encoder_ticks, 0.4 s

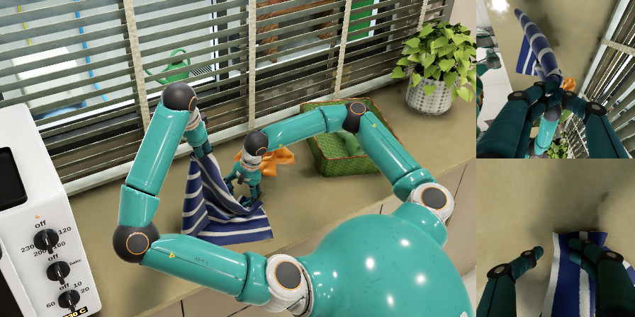R joints 135 36 -88 90 -83 73 52, 522 79 25, 21 13 -97, -82 -51 -25, 38, tips 0 -28 145, 12 28 147, -12 28 147. L joints 142 88 -56 98 120 -105 -123, 441 235 325, 33 -31 -89, 94 6 32, 0, tips 0 5 144, 12 -5 147, -12 1 145. Torso joints 361. Base. Camera -439 632 1055, 68 -39 -62, -51 -86 -1
3582,2458,1049,3077,1109,2884,2636,38,0,-28,145,12,28,147,-12,28,147,3669,3048,1412,3162,3419,849,651,0,0,5,144,12,-5,147,-12,1,145,361,0,0,2048

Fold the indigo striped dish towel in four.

3578,2437,1051,3026,1112,2888,2606,38,0,-28,146,12,27,147,-12,27,148,3668,3048,1412,3162,3419,849,651,0,0,-2,140,12,3,143,-12,5,143,361,0,0,2048
